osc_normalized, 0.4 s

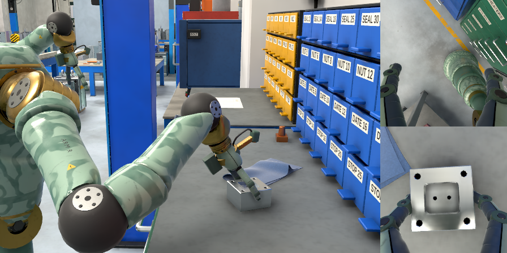R 295 -410 28, 48 -22 -85, -41 -91 0, 54, tips 0 -34 97, 0 30 97. L 299 220 143, 25 5 -97, 1 -100 -5, 83, tips 0 50 96, 0 -49 97. Camera -250 -854 324, 65 72 -25, 74 -67 0

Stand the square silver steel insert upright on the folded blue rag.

[0.149, 0.094, 0.188, 0.011, 0.007, 0.182, 0.08, 0.000, 0.018, -0.026, 0.000, -0.017, -0.033, 0.000, -0.004, 0.001, 0.004, 0.001, 0.000, -1.00, 0.000, 0.000, 0.000, 0.000, 0.000, 0.000]
